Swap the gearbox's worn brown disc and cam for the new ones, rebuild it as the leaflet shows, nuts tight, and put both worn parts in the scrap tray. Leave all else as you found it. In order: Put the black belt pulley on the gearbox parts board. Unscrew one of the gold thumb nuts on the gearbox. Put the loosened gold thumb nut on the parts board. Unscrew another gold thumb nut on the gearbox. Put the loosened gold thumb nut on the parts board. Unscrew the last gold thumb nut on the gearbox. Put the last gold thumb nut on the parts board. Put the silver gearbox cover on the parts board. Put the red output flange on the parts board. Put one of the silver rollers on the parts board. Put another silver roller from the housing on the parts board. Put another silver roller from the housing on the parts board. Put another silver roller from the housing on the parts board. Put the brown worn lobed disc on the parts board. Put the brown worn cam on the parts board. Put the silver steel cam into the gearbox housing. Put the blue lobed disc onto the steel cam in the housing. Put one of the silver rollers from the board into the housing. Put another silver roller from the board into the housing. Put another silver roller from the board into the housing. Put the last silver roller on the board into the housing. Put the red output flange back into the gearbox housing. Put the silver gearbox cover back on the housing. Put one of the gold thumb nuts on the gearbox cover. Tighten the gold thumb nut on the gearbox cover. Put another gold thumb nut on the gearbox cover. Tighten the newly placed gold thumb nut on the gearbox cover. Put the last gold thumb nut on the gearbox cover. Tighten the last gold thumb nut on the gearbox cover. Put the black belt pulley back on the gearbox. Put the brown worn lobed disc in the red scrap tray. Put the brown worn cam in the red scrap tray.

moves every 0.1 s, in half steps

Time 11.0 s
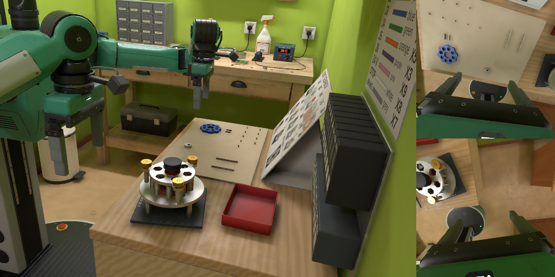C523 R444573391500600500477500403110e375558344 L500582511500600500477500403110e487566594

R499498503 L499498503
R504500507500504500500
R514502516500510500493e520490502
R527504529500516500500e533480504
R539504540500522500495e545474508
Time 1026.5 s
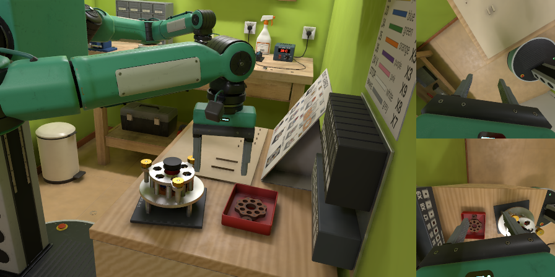C523 R507579395501600500400501507080e420535362 L499580586500600500415500447060e439548652

R424482468501476502505
R421492472500476500500
R420496476500476500505
R418496477501478502500
R418496477501478502505
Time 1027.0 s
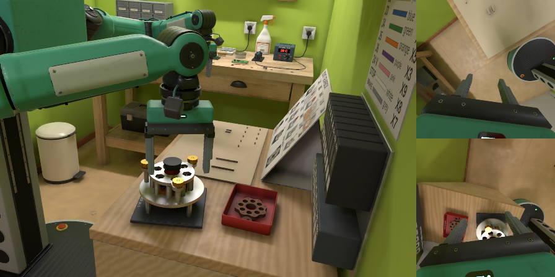C523 R487576388501600500401501486090e402535352 L499580585500600500415500447060e439548652

R418498477501476502500
R416498477501476502505
R416498477500478500500
R417498479500478500505
R419498479501476502500
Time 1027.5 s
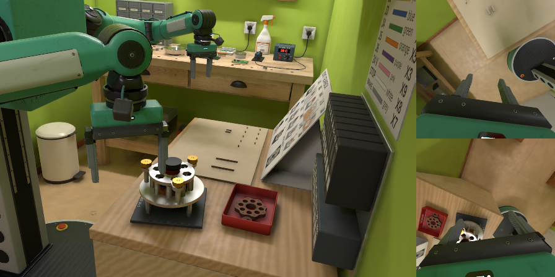C523 R465576382501600500406501465105e381535345 L499580585500600500415500447060e439548652

R421496478501476502504
R428496480501480502500
R438498485500484500500
R454498490500488500500
R470498491500492500500
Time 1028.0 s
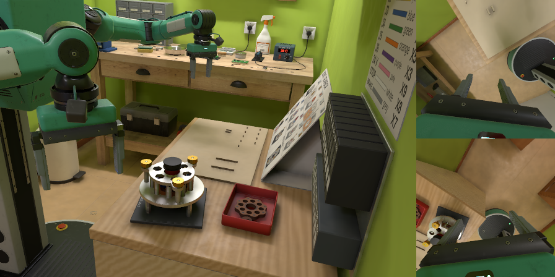C523 R448576378501600500414500449109e363534344 L499580585500600500415500447060e439549652

R484498497
hold
hold
hold
hold
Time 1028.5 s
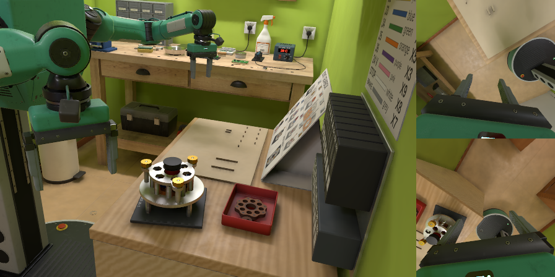C523 R447576377500600500415500448109e361534344 L499580585500600500415500447060e439549652

hold
hold
hold
hold
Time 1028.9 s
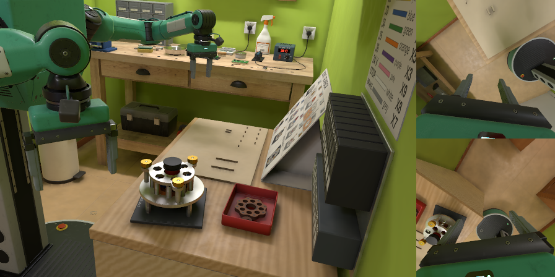C523 R447576377500600500415500448109e361534344 L499580585500600500415500447060e439549652

hold
hold
hold
hold
hold
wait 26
done
